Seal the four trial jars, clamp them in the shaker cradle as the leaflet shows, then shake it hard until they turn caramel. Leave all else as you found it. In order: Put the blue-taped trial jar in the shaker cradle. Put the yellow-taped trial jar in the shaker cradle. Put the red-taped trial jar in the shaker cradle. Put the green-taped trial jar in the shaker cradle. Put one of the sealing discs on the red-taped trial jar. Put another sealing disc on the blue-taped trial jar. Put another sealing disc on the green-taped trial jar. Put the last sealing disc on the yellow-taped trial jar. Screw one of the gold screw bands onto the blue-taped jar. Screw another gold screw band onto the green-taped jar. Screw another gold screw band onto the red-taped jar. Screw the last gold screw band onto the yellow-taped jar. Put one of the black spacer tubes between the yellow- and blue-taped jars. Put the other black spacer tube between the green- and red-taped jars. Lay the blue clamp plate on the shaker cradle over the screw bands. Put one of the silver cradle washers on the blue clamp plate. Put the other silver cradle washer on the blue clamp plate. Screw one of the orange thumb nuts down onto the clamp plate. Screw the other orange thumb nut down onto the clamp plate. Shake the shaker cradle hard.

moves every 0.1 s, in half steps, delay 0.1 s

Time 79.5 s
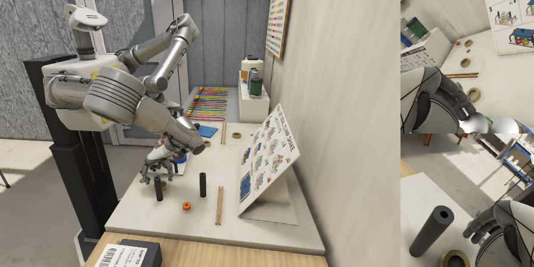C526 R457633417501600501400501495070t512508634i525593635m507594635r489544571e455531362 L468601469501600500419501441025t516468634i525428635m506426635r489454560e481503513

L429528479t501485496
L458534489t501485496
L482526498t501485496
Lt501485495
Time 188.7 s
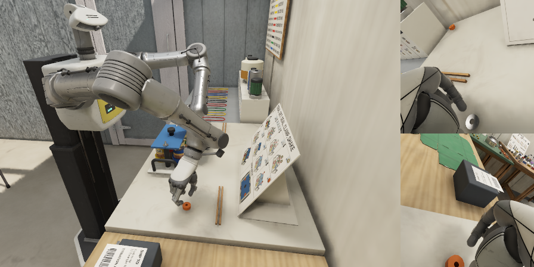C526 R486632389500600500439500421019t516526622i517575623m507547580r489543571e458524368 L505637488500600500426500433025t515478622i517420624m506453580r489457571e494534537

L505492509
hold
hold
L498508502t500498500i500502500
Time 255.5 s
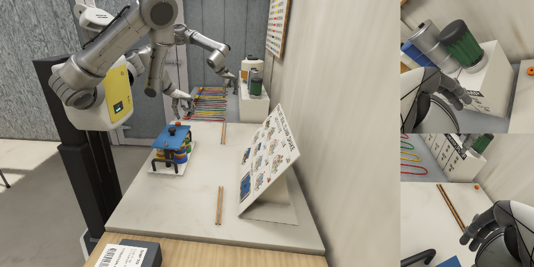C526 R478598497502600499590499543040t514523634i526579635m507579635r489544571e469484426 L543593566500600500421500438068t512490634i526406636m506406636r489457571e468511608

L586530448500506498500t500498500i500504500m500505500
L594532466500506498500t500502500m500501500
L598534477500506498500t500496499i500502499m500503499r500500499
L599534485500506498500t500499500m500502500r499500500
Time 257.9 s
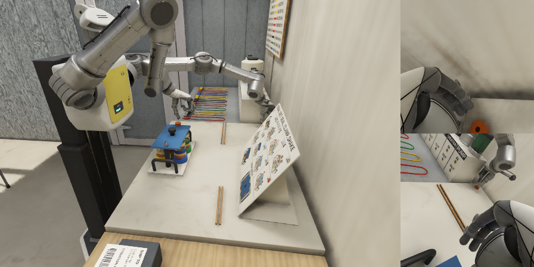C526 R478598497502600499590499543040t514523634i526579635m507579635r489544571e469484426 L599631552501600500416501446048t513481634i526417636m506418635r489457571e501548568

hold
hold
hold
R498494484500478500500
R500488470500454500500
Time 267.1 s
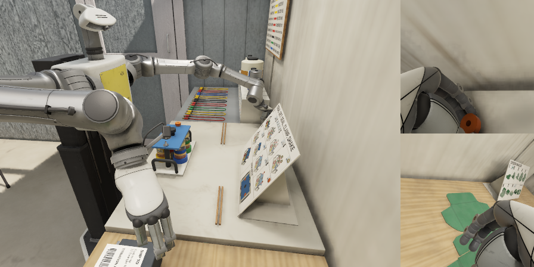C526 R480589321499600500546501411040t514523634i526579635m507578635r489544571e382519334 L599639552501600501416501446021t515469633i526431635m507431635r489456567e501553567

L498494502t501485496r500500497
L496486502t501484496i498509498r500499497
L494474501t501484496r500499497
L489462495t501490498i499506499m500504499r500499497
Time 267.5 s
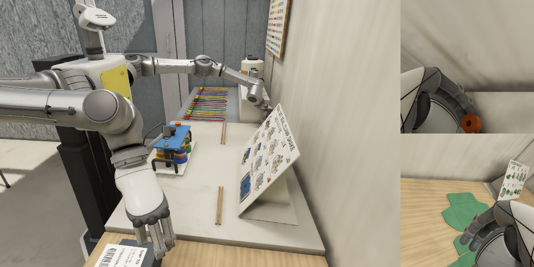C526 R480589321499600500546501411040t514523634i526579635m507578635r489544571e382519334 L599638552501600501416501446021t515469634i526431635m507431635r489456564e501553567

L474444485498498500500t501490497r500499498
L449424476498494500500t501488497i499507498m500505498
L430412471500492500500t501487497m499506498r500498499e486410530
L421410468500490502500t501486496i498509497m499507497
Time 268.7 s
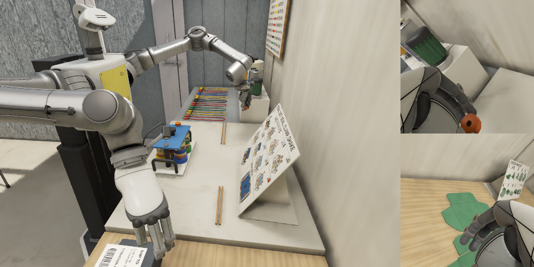C526 R480589321499600500546501411040t514523634i526579635m507578635r489544571e382519334 L557600526503600500452502412021t515469634i526431635m506432635r489453560e495516570

L414476428501434504500t501485495
L414478428501434504500t501485496e514494422
L412478425501434504500t501485496e507476410
L411478423500432502500t500485496e501472413
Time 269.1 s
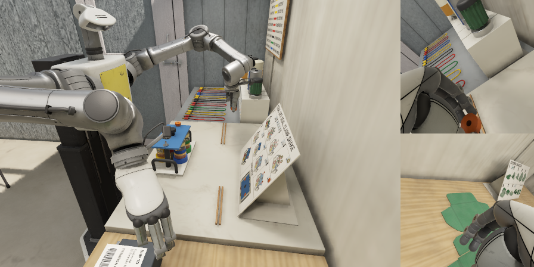C526 R480589321499600500546501411040t514523634i526579635m507578635r489544571e382519334 L540595511502600501496501400021t515468634i526431635m506432635r489453560e499515556

L411482421498430502500t500485496e498478420
L415488422498428502500t500484496e499494434
L419492422498428502500t500484496e505512447
L421498423499428504500t500484496e509524461
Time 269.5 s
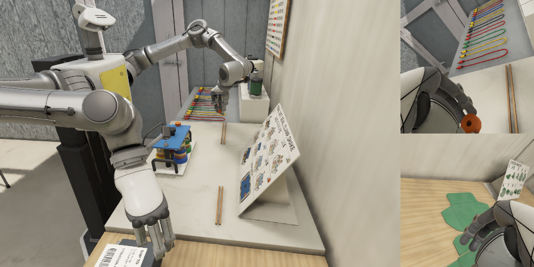C526 R480589321499600500546501411040t514523634i526579635m507578635r489544571e382519334 L522592495502600502545501411021t515468634i526431635m506432635r489453560e498509541

L421502422499428504500t500485495
R498498502 L425506421498426502500t500485495
L425506421498426502500t500485495
L425508421496428502500t500485496
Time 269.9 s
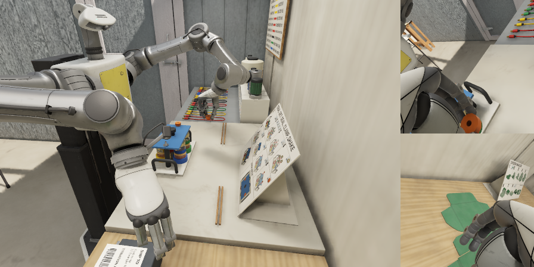C526 R480589321499600500546501411040t514523634i526579635m507578635r489544571e382518334 L507593478500600502583501445021t515468634i526431635m506432635r489453560e499513534

L427506423496428501500t500485496
L427504421496426501500t500485496
L429504420496426502500t500484495
L429504422496428502500t500484495
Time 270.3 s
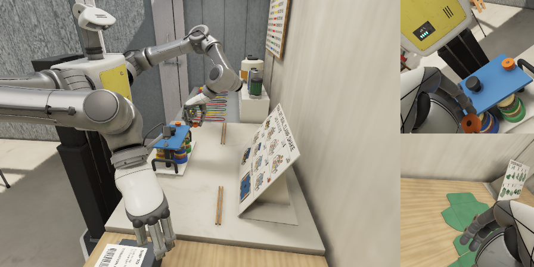C526 R480589321499600500546501411040t514523634i526579635m507578635r489544571e382518334 L494594464500600502599500486021t515469634i526431635m506432635r489453560e500515533

L435504432496434502500t500484495
L447502446496446501500t500485496i499510497
L465502466496466501500t500485496
L482500484496484501500t500485496
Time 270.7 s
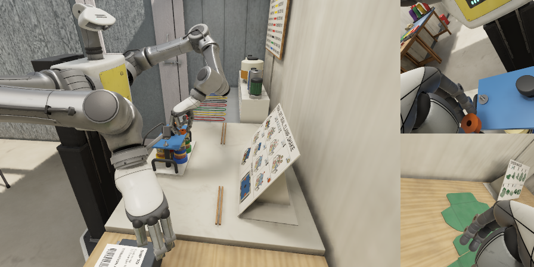C526 R480589321499600500546501411040t514523634i526579635m507578635r489544571e382518334 L480595449499600502594500534021t515468634i526431635m506432635r489453560e499514532

Lt500485495
Lt500484495
Lt500484495
L498498502t500485496
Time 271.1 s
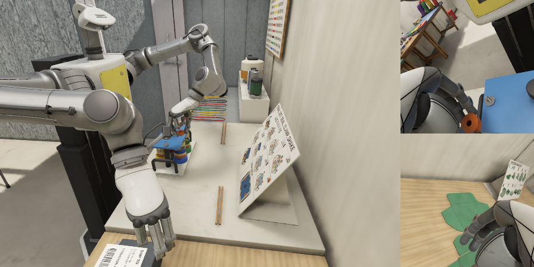C526 R480589321499600500546501411040t514523634i526579635m507578635r489544571e382518334 L479595448499600501592501538021t515468633i526431635m506432635r489453560e499514532

Lt500485496 B499500500
Lt500485496 B490500500
Lt500484495 B476499500
Lt500484495 B463498500
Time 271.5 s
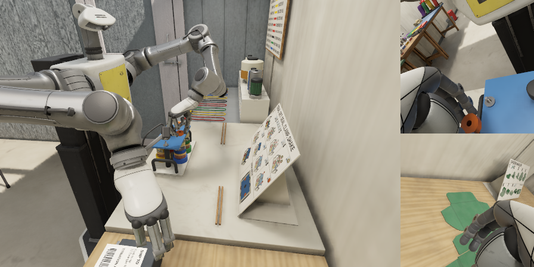C526 R479589321499600500546501411040t514523634i526579635m507578635r489544571e381518334 L477596448498600500592502538021t515469634i526431635m506432635r489453560e498514533

Lt500484495 B459498500
Lt499485496 B466499500
Lt499485496 B482499500
Lt499485496
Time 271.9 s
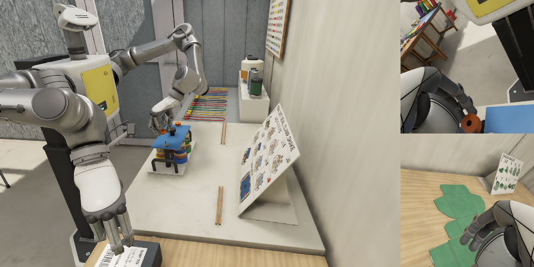C526 R462588322500600500546500411040t514523634i526579635m507578635r489544571e365519335 L460594449500600500593500538021t515468634i526431635m506432635r489453560e483514534

Lt499484495
L506502501500500502500t499484495
Lt499484495
Lt499485495
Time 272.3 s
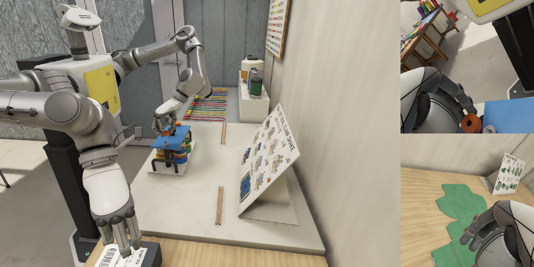C526 R464590322499600500546501411040t514523634i526579635m507578635r489544571e366518335 L463596449498600500592502538021t515468634i526431635m506432635r489453560e482515534

Lt499485495
Lt499485496
Lt499485496
Lt499485496
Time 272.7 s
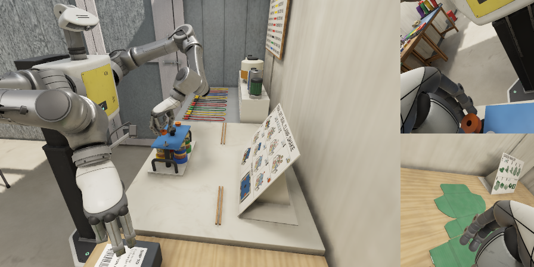C526 R462589322500600500546501411040t514523634i526579635m507578635r489544571e365518335 L461595449499600500592501538021t515469633i526431635m506432635r489453560e482514534

Lt499484495
L494502503t499484495
L497516504t499484495
L501528506500500498500t499485496
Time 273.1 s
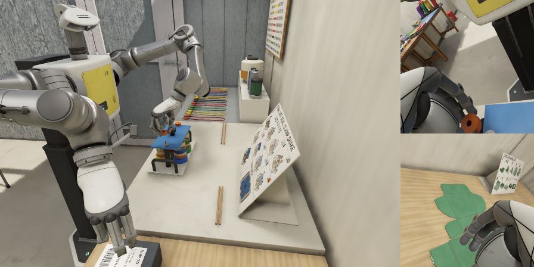C526 R462589322500600500546500411040t514523634i526579635m507578635r489544571e365518335 L461596449499600500592501538021t515469633i526431635m506432635r489453560e482514534

L501530506500498498500t499485496
L499522506t499485496
Lt499484495
L498500502t499484495
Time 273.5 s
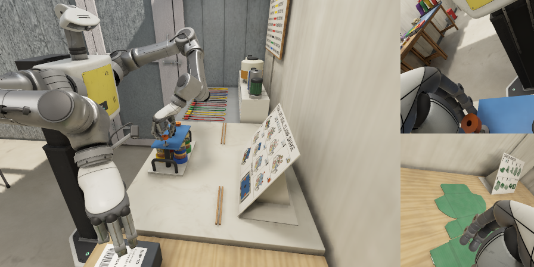C526 R463589322499600500546501411040t514523634i526579635m507578635r489544571e365518335 L462601450499600500592501539021t515469634i526431635m506432635r489453560e483517534

Lt499484495
Lt499485496i498510497
L498500502t499485496
L500504502498500500500t499485496
L500506502t499484495m500505498
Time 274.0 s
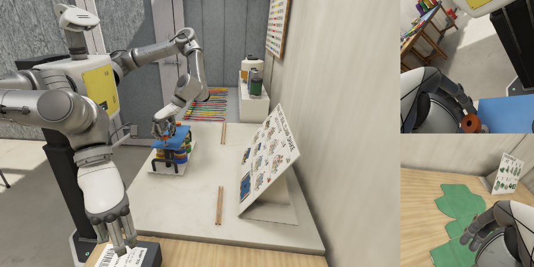C526 R463589322499600500546501411040t514523634i526579635m507578635r489544571e365518335 L462602450499600500592501539021t515469634i526431635m506432635r489453560e483518534

L500504502498500500500t499484495
Lt499484495
Lt499484495
Lt499485496
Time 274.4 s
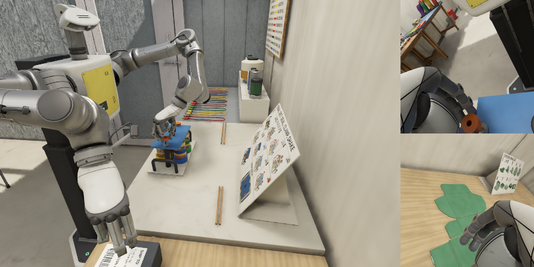C526 R463589322499600500546501411040t514523634i526579635m507578635r489544571e365518335 L462603449499600499592501539021t515469633i526431635m506432635r489453560e484519534

L497500504t499485496
L497506504t499485495
L499510504t499484495
L499512504t499484495
L499510504t499485496
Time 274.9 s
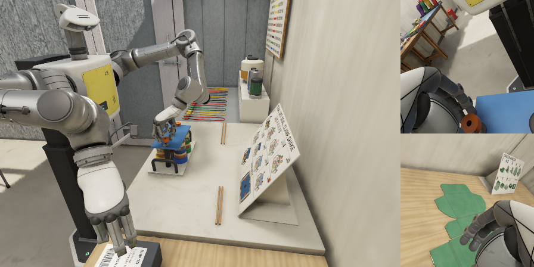C526 R463589322499600500546501411040t514523634i526579635m507578635r489544571e365518335 L462604450499600499592501539021t515469633i526431635m506432635r489453560e484520534

Lt499485496
L498500502t499485496
Lt499485496
Lt499484495
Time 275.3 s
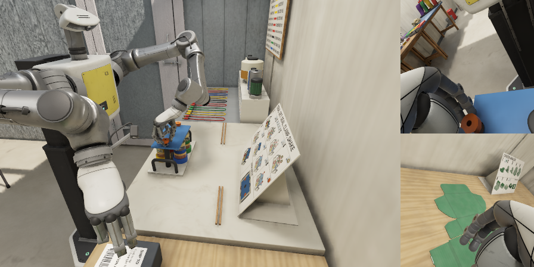C526 R463589322499600500546501411040t514523634i526579635m507578635r489544571e365518335 L462606450499600499592501539021t515469634i526431635m506432635r489453560e484521534

L498500502t500475491i497514495m500510496
L498508502t502462484i496521492m500516493r500501501
L497512504500520500500t503461482i497523491m499517492
L497508504500562500500t503461482i497524491m499517492r499500500
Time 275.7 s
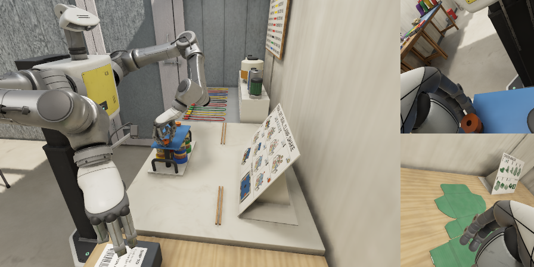C526 R463589322499600500546501411040t514523634i526579635m507578635r489544571e365518335 L462607450499600499593501538020t516468633i525431635m507432635r489454561e484521534

L497502504500596500500t503461482
L497502504500610500500t503461482
L497502504500612498500t503461482
L497502504502614498500t503460481m500516493e466496397
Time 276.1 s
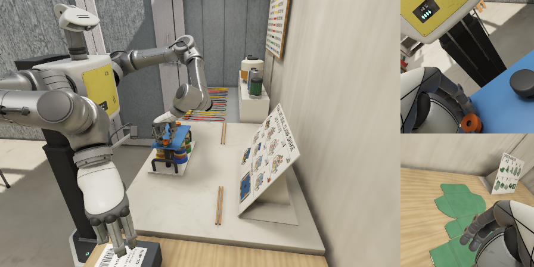C526 R463589322499600500546501411040t514523634i526579635m507578635r489544571e365518335 L462607450498600499598502483019t516468634i525432635m506433634r488453561e483525520

L497502504502614498500t503460481
L497502504502612498500t503460481
L499502506502612498500t503460481
L499502506502612498500t503460481e462468442
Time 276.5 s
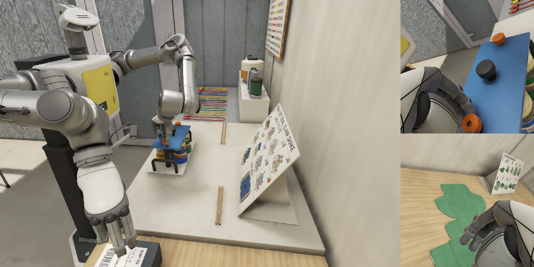C526 R463589322499600500546501411040t514523634i526579635m507578635r489544571e365518335 L462607449498600500547501412019t516468634i525432635m507433634r488453561e476523503

L499502506502612498500t503460481i497522491
L499502504502612498500t503459481
L499502504500612498500t503459481
L499502506500612498500t503460481
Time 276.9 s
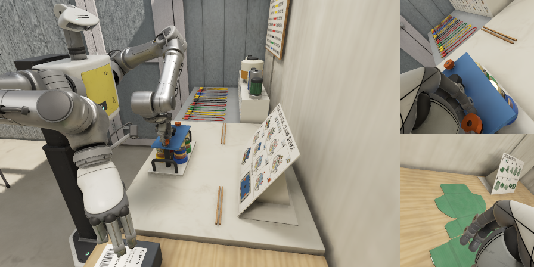C526 R462589322499600500546501411040t514523634i526579635m507578635r489544571e365518335 L462607449499600501470501405019t516468634i527432635m508433634r488453561e470515495

L499502506500612500500t503460481e485454508
L499502504502612500500t503460481m498515493
L499502504502612498500t503460481
L501502504500612498500t503461481
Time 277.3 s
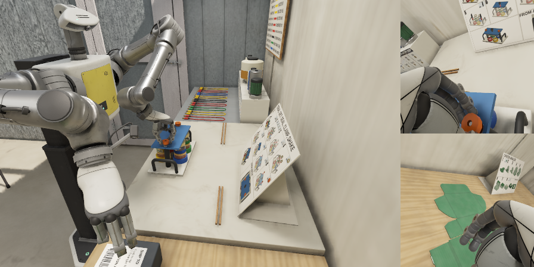C526 R462589322499600500546501411040t514523634i526579635m507578635r489544571e365518335 L462607449500600501411501455019t516468634i527432635m507434634r488453561e467505497

L501502504500612500500t503460481
L501502504500610500500t503460481e517474572
L501502504500612500500t503460481i495523491
L499502504500612500500t503460481e522484590
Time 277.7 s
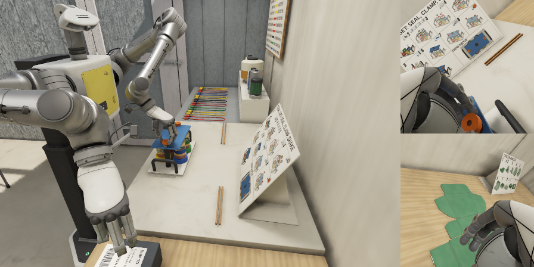C526 R463589322499600500546501411040t514523634i526579635m507578635r489544571e365518335 L462607449502600501405501533019t516467633i527432635m506434634r488453561e469498509

L499504504500612500500t503460481
L499504504500612502500t503461481e500474564
L499504504498612502500t502461481i498524490e475454521
L498504502498610500500t502461481
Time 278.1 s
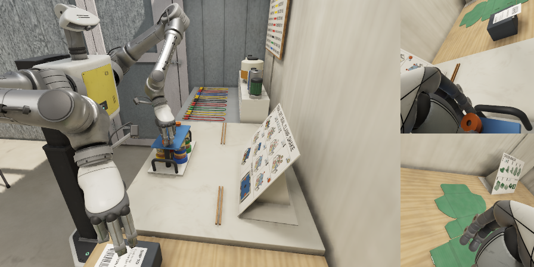C526 R463589322499600500546501411040t514523634i526579635m507578635r489544571e365518335 L462607449501600500458501591019t516467633i524431636m505434634r488453561e471493525

L498502500498610500500t502461481
L496502503500612500500t502461482
L496502502502612502500t502460481m500514494
L497504504502612500500t502460481
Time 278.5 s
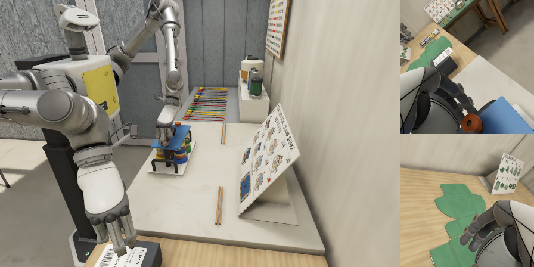C526 R463589322499600500546501411040t514523634i526579635m507578635r489544571e365519335 L462607449501600498535502593019t516468633i527432635m506434634r488453561e461483515

L497504504502610500500t502460481e493534428
L497502504502610500500t502460481
L497502504502592500500t502460482
L497502506502550500500t502460481
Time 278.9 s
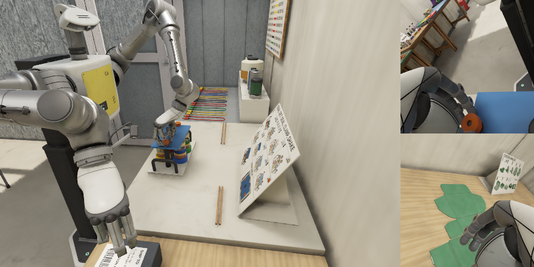C526 R463589322499600500546501411040t514523634i526579635m507578635r489544571e365518335 L462607449499600498591502541019t516468633i527432635m506434634r488453561e459488502

Lt502460481
Lt502460481
L497502506500502500500t502460481
Lt502460481
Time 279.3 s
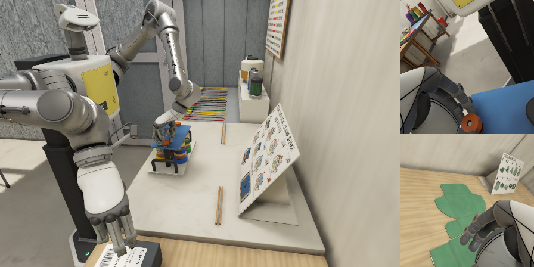C526 R463589322500600500546501411040t514523634i526579635m507578635r489544571e365518335 L462607449499600499596501529019t516468633i527432635m506434634r488453561e459491499

Lt502460481
Lt500477492i497513496m500508497
L497500506t500498500i500501500m500501500
Lt500501500i500499500m500499500
hold
L499500504t500500499i500499500m500499500
L499496504
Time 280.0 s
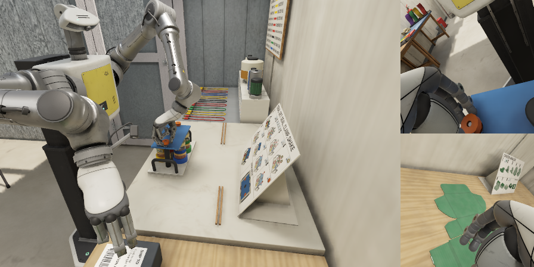C526 R463589322499600500546501411040t514523634i526579635m507578635r489544571e365518335 L462607450499600499596502529023t515470634i527430635m506432635r488453561e459491499

L499494504500480500500t500503500i500496500m500496500
L499496504500438500500t499505501i500494500m501492500r500502505e497478521
L499496504500406500500i499495500m501492500r501501506
L499496504500394500500t500502500m501496500r501501506
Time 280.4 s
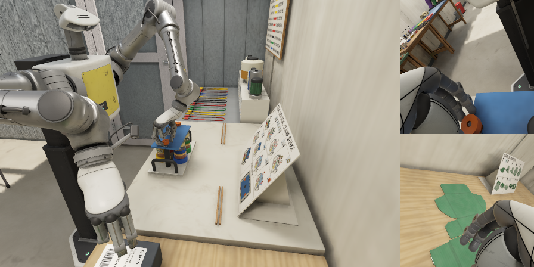C526 R463589322499600500546501411040t514523634i526579635m507578635r489544571e365518335 L462607450499600499584501554032t515474634i527425636m506426635r488455563e459488501

L498496502500390500500r501501505
L498498502498390498500t500499500r500502505
L498498500498392498500
L497498504500394500500
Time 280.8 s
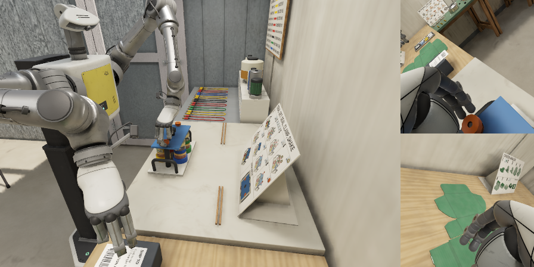C526 R462589322499600500546501411040t514523634i526579635m507578635r489544571e365518335 L462607449501600499522501598035t514475634i526424636m507424635r489456570e459482511

L497500506500394500500e584580602
L499498508500394500500e568588558
L498494502498392498500e537564491
L496496499500392498500
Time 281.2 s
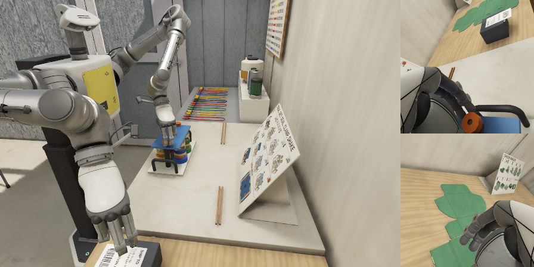C526 R463589323499600500546500411040t514523634i526579635m507578635r489544571e365518335 L462607450500600500448500585034t514474634i526424636m507424635r489457571e472494529

L494498497500392498500e492524408
L496498499500392498500
L496498501502390498500
L498500502502390498500
